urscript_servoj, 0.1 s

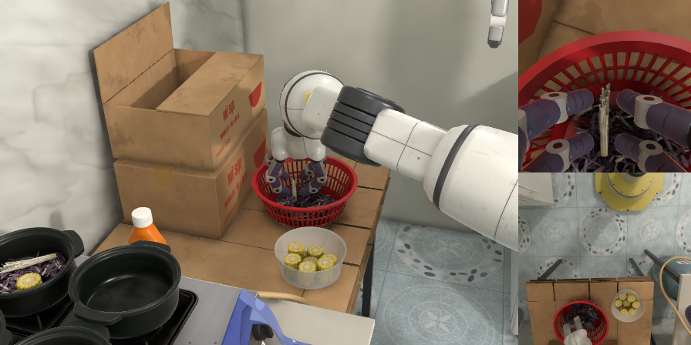R joints 140 14 -93 89 -42 99 142, 467 0 639, 0 0 -100, -45 89 0, 202, tips 29 -117 235, 29 116 235, -29 116 235, -29 -116 235. L joints 97 7 -124 52 -64 50 -96, 992 74 64, 27 -19 -94, -69 -72 -6, 26, tips 30 26 235, 29 -26 234, -29 -26 234, -29 26 234. Torso joints 533. Camera -47 1164 1039, 63 -57 -53, -70 -72 -5
servoj([2.4360, 0.2485, -1.6166, 1.5596, -0.7308, 1.7365, 2.4704]) # right
rq_move(0) # right
set_thumb([0.029, -0.117, 0.235]) # right
set_index([0.029, 0.116, 0.235]) # right
set_middle([-0.029, 0.116, 0.235]) # right
set_ring([-0.029, -0.116, 0.235]) # right
servoj([1.6944, 0.1218, -2.1587, 0.9085, -1.1234, 0.8766, -1.6713]) # left
rq_move(222) # left
set_thumb([0.030, 0.026, 0.235]) # left
set_index([0.029, -0.026, 0.234]) # left
set_middle([-0.029, -0.026, 0.234]) # left
set_ring([-0.029, 0.026, 0.234]) # left
set_torso([0.533])

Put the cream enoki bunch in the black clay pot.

servoj([1.6896, 0.1244, -2.1524, 0.9038, -1.1176, 0.8780, -1.6797]) # left
rq_move(231) # left
set_thumb([0.030, 0.024, 0.234]) # left
set_index([0.029, -0.024, 0.233]) # left
set_middle([-0.029, -0.024, 0.233]) # left
set_ring([-0.029, 0.024, 0.233]) # left
